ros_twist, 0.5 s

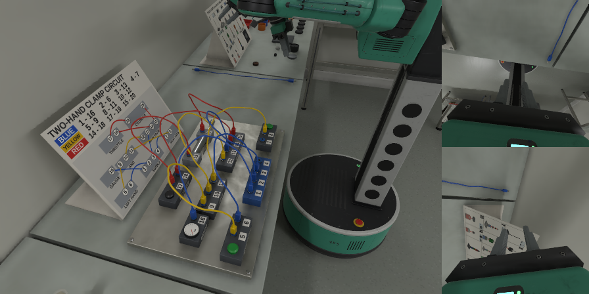R 690 -96 252, 69 -7 -72, 66 45 60, 35. L 381 65 203, -38 -1 -93, 0 -100 1, 27. Base. Camera 251 1239 684, 25 -72 -65, -95 -32 -1

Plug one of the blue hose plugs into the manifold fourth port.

right_twist: {linear: {x: 0.062, y: 0.028, z: 0.011}, angular: {x: -0.49, y: -0.07, z: 0.50}}
right_gripper: {position: 0.039}
left_twist: {linear: {x: -0.032, y: -0.087, z: -0.098}, angular: {x: 0.00, y: 0.41, z: 0.03}}
left_gripper: {position: 0.033}
cmd_vel: {linear: {x: 0.000, y: 0.000}, angular: {z: 0.000}}
